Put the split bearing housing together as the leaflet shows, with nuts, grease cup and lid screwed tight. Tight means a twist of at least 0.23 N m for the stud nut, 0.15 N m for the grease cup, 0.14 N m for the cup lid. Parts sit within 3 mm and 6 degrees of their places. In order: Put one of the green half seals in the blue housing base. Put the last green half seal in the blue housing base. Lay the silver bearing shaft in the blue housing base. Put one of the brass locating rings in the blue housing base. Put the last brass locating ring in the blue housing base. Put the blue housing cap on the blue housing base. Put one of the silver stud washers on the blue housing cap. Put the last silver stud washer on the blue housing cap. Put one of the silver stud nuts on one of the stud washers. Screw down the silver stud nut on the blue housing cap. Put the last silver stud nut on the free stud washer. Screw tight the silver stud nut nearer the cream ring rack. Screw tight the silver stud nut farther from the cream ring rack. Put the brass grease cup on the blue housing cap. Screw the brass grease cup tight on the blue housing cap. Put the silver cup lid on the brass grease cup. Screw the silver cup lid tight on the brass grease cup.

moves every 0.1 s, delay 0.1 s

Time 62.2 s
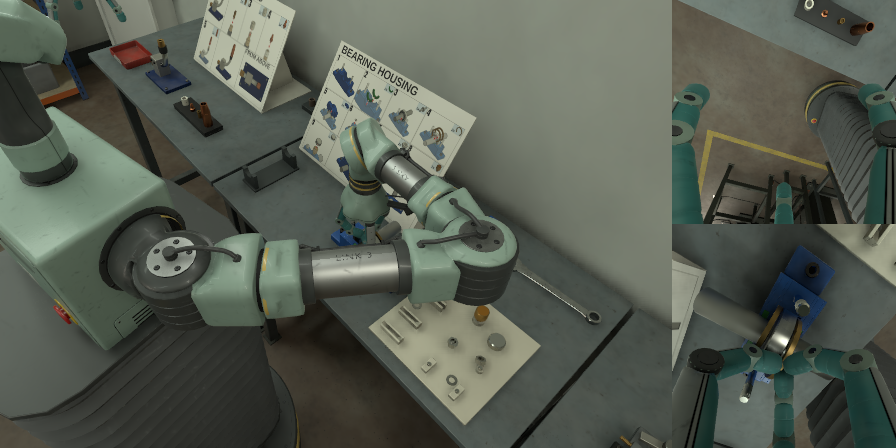C549 R518680397504600500425503434002t500489632i507504631m493504631e547616334 L356618512500600500600500505142t500582647i571459647m429459647e317588461

hold
Rt500505496i499496498m501496498
Rt500502499i500499500m500499500
Rt500499500i501500500m499500500
Rt500498500i502501500m498501500
Rt500497500i503501500m497501500
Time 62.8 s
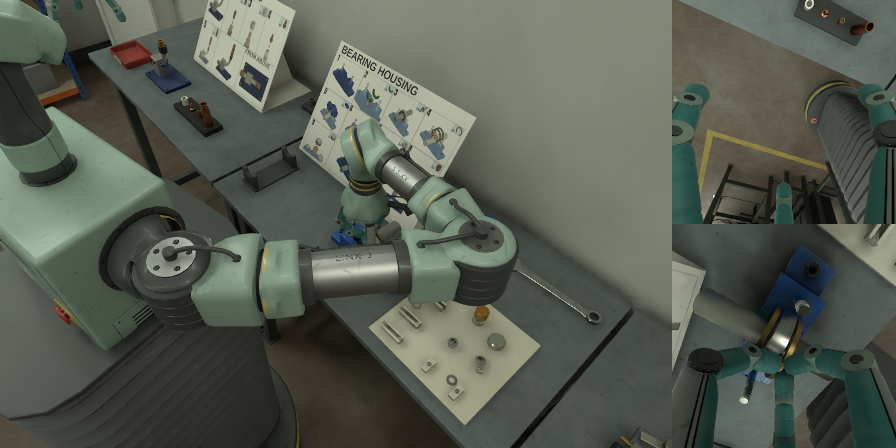C549 R518680397504600500425503434004t500488632i508505632m492505632e547616334 L355618512500600500600500505142t500582647i571459647m429459647e317588461

Rt500496500i504502500m496502500
Rt500496500i506503501m493503501
Ri507503501m493503501
Ri504501501m496502501
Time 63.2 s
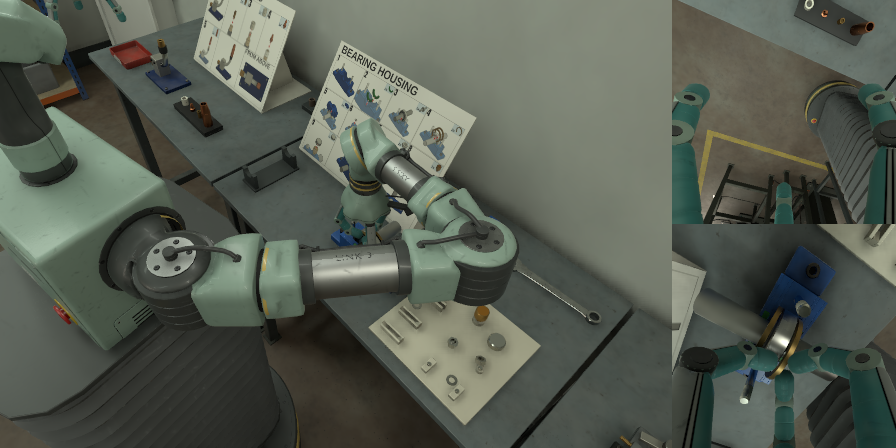C549 R518680397504600500425503434015t500484632i512508632m487507632e547616334 L356618512500600500600500505142t500582647i571459647m429459647e317588461

Ri501500500m499501500
hold
Rm501500500
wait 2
R500498499
R500496499
R500493498
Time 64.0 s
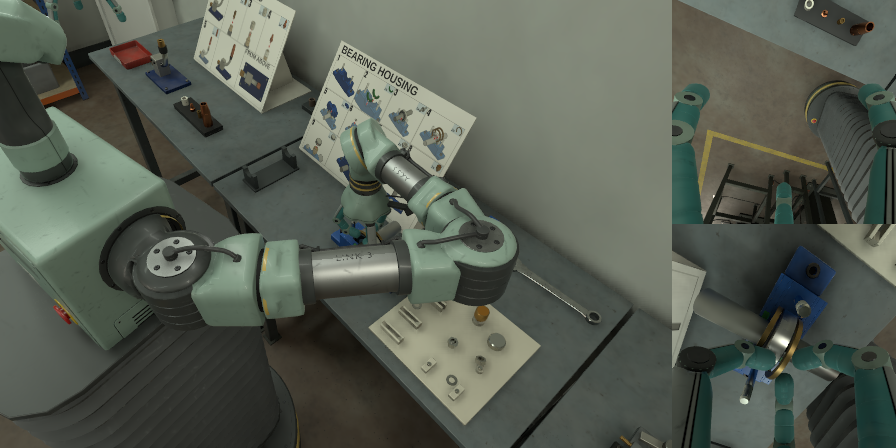C549 R518680397504600500425503434018t500483632i515508632m485509632e547616334 L356618512500600500600500505142t500582647i571459647m429459647e317588461

R500492498
R501492499
R502493500
R503494501
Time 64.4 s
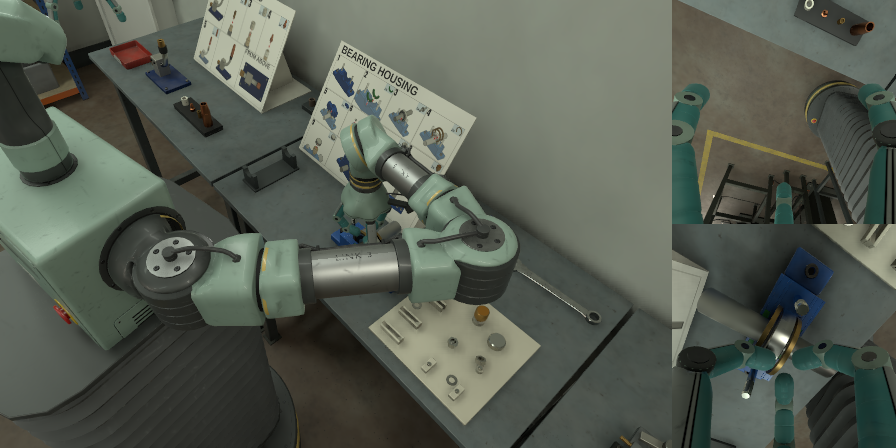C549 R518678397504600500425503434018t500483632i515508632m485509632e547615334 L356618512500600500600500505142t500582647i571459647m429459647e316588461

R504495502
R505497502
R506499502
R505501501
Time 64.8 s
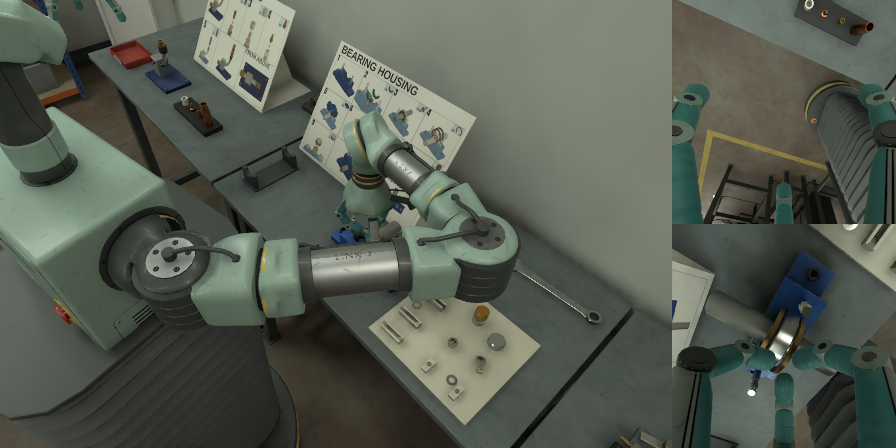C549 R519677398504600500425503434018t500483632i515508632m485509632e547614334 L356618512500600500600500505142t500582647i571459647m429459647e317588461

R503503501
R502505500
R501506499
R501506499
